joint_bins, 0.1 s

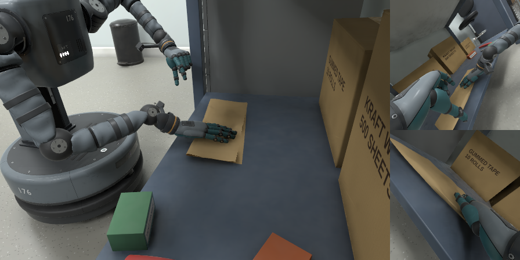R joints 20 6 -56 85 -16 -48 46, 461 83 183, 29 12 -95, 88 36 31, 31, tips 56 103 75, 27 144 96, 5 155 100, -17 145 97, -40 122 87. L joints 38 107 -79 124 24 25 43, 332 251 357, 35 -35 -87, -62 61 -49, 52, tips 15 1 125, 15 -89 126, 6 -44 74, -10 -40 66, -22 -39 60. Torso joints 153. Camera 674 -609 681, -29 81 -51, 95 29 -7

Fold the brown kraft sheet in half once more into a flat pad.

136 141 123 130 152 138 114 77 128 128 128 128 128 128 128 128 128 128 128 128 128 128 128 133 123 114 121 138 140 112 125 128 128 128 128 129 128 128 128 128 128 128 128 128 128 128 128
